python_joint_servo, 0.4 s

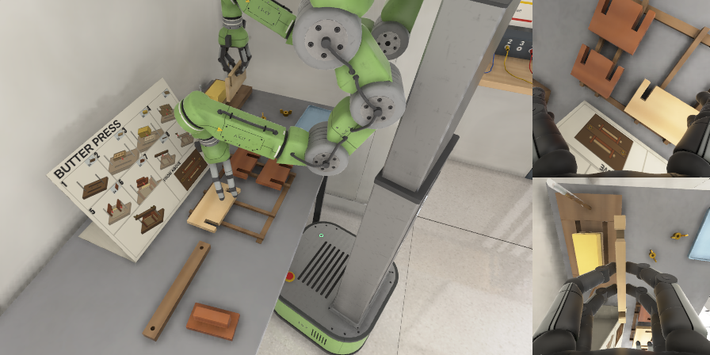R joints -17 5 62 46 119 149 -64, 538 -57 183, 0 0 -100, -94 -34 0, 5, tips 18 -10 145, 18 11 146, -18 10 145, -18 -11 146. L joints 28 -41 55 95 88 -158 0, 318 241 95, 1 -33 -94, -67 70 -25, 126, tips 18 101 127, 18 -103 129, -18 -102 129, -18 102 129. Torso joints 762. Base. Camera -200 742 819, 41 -54 -74, -79 -61 0
right.servo_j([-0.296, 0.083, 1.089, 0.802, 2.077, 2.604, -1.116])
right.gripper.move(0.005)
right.move_thumb(0.018, -0.010, 0.145)
right.move_index(0.018, 0.011, 0.146)
right.move_middle(-0.018, 0.010, 0.145)
right.move_ring(-0.018, -0.011, 0.146)
left.servo_j([0.493, -0.718, 0.964, 1.658, 1.537, -2.760, 0.000])
left.gripper.move(0.126)
left.move_thumb(0.018, 0.101, 0.127)
left.move_index(0.018, -0.103, 0.129)
left.move_middle(-0.018, -0.102, 0.129)
left.move_ring(-0.018, 0.102, 0.129)
torso.move(0.762)
base.move(0.000, 0.000, 0.000)

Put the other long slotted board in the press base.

right.servo_j([-0.296, 0.171, 1.018, 0.768, 2.089, 2.579, -1.068])
right.gripper.move(0.000)
right.move_thumb(0.018, 0.018, 0.127)
right.move_index(0.018, -0.032, 0.114)
right.move_middle(-0.018, -0.030, 0.116)
right.move_ring(-0.018, 0.030, 0.116)
left.servo_j([0.514, -0.725, 0.945, 1.700, 1.473, -2.759, -0.121])
left.move_middle(-0.018, -0.102, 0.128)
torso.move(0.763)
